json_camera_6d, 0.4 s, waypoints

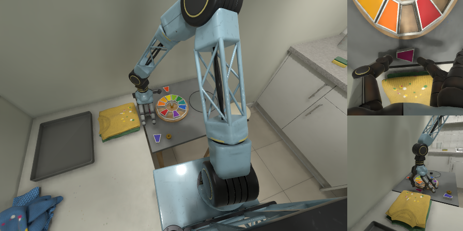R -171 -47 962, 0 56 83, 18 82 -55, 63, tips 0 -45 176, 30 125 157, 0 42 178, -30 125 157. Camera 824, 0 -56 -83
{"arm": {"position": [-0.171, -0.047, 0.962], "rotation": [0.983, -0.151, 0.106, 0.185, 0.815, -0.549], "gripper": 0.063, "thumb": [0.000, -0.045, 0.176], "index": [0.030, 0.125, 0.157], "middle": [0.000, 0.042, 0.178], "ring": [-0.030, 0.125, 0.157]}}

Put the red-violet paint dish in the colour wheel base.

{"arm": {"position": [-0.170, -0.032, 0.984], "rotation": [0.983, -0.152, 0.105, 0.185, 0.820, -0.541], "gripper": 0.063, "thumb": [0.000, -0.045, 0.176], "index": [0.030, 0.124, 0.157], "middle": [0.000, 0.043, 0.179], "ring": [-0.030, 0.125, 0.157]}}
